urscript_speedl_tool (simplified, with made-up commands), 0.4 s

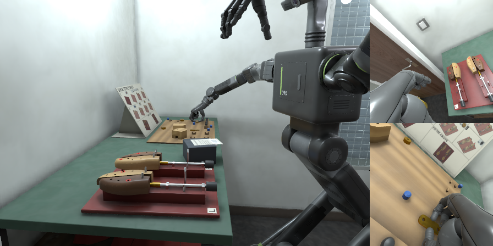R 82 357 1605, 1 100 -1, -100 1 0, 7, tips 18 31 107, 18 61 108, 6 44 65, -10 42 59, -22 41 53. L 152 -84 631, 0 100 0, 97 0 26, 96, tips 15 12 123, 21 -106 124, 4 -106 125, -13 -107 122, -28 -104 102. Base. Camera 361, 0 22 98, 100 0 0

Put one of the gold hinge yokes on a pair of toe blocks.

right: speedl(in_tool([-0.001, -0.001, -0.015, 0.00, 0.00, 0.00]), a=5)
right: rq_move(255)
right: set_thumb([0.000, 0.002, -0.002])
right: set_index([0.000, -0.003, -0.002])
right: set_middle([0.000, 0.000, -0.004])
right: set_ring([0.000, 0.002, -0.003])
right: set_little([0.000, 0.000, -0.004])
left: speedl(in_tool([0.000, -0.001, 0.000, 0.00, 0.00, 0.00]), a=5)
left: rq_move(0)
left: set_thumb([0.000, 0.000, 0.000])
left: set_index([0.000, 0.000, 0.000])
left: set_middle([0.000, 0.000, 0.000])
left: set_ring([0.000, 0.000, 0.000])
left: set_little([0.000, 0.000, 0.000])
set_base([0.000, 0.000, 0.000])
